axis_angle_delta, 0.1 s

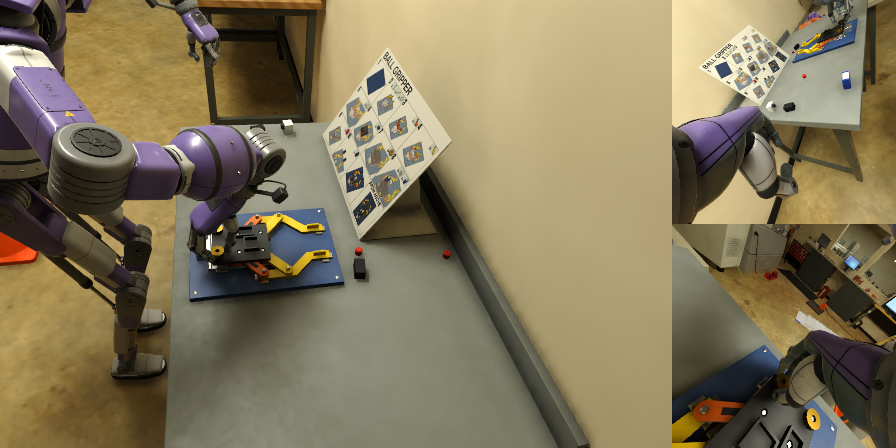R 343 -361 895, 1 0 -100, -94 -34 -1, 21, tips 15 29 125, 24 65 125, 6 66 125, -10 40 66. L 326 311 957, -1 0 -100, -70 72 1, 17, tips 17 -25 107, 17 -69 108, 6 -44 74, -10 -40 66. Base. Camera 384 -973 1575, 22 68 -70, 97 -21 10

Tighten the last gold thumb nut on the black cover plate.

right position: 0.0 0.0 -0.1; rotation: 0.00 0.00 -1.00 9.6; gripper: 0.4; thumb: 0.2 1.2 -0.4; index: -0.1 -0.6 -0.2; middle: -0.1 -0.8 -0.3; ring: 0.0 0.1 -0.2
left gripper: 1.7; thumb: 0.0 0.0 0.0; index: 0.0 0.0 0.0; middle: 0.0 0.0 0.0; ring: 0.0 0.0 -0.1
